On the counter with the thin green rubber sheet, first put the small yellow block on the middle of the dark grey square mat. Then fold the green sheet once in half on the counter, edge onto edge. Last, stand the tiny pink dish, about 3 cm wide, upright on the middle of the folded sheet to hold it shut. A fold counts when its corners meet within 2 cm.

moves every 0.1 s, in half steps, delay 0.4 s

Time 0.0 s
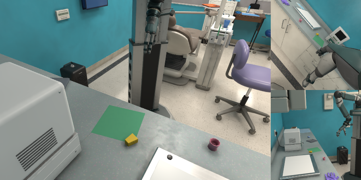C535 R522575454500600500471500404096t515488623i521606624m504606625e514445442

hold
Rm500498500
Ri498500500m500481499
Ri496500500m500456485
Ri495500500m501445462
Rm502458456
Ri498500500m502481468
Rm501495486
Rm501499493
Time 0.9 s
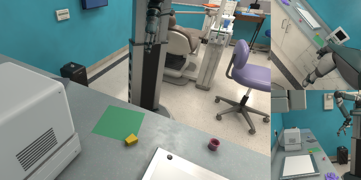C535 R522575454500600500471500404081t515488623i518606624m504562610e514445442

Rt500501500i499499500m500500495
R497498488498502499500t500511501i499489501
R493494467498504496500t500514501
R488490440496506495500t500515501i500486501
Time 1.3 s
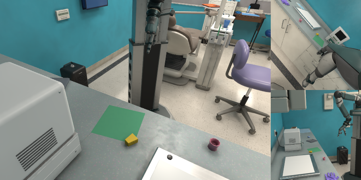C535 R522575454500600500471500404071t515488623i516605624m506544578e514445442

R484486417496508492500t500513500i500487500
R481484401495512491500t500512500i500487500
R479482393495512491500t500507500i500495500
R479480387493512489500t501521498i502481498m500500498
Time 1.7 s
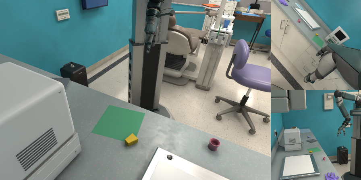C535 R521574447502600498468499405052t515501624i515593625m506544574e515441443

R477480386493514489500t500506500i501493500m500500499
R479480387493514489500t501519497i502480497m500500498
R479482387493514489500t499492501i499508501m500500501
R479480387493514489500i499510501
